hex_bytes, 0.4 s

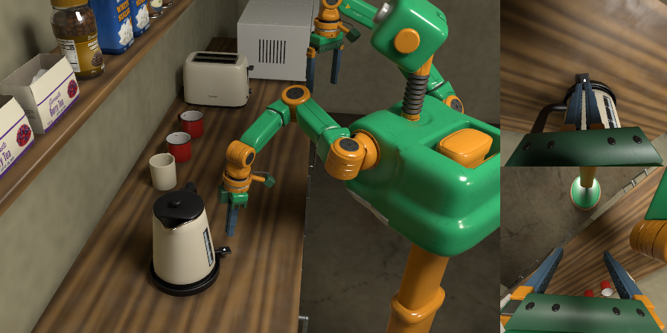R 194 518 1139, 0 100 0, -80 0 -60, 80. L -50 807 878, -13 99 -5, 31 0 -95, 6. Camera 903, 0 57 82, 100 0 0

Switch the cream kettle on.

8008008008008008000007FF7EE6508228718A0A18
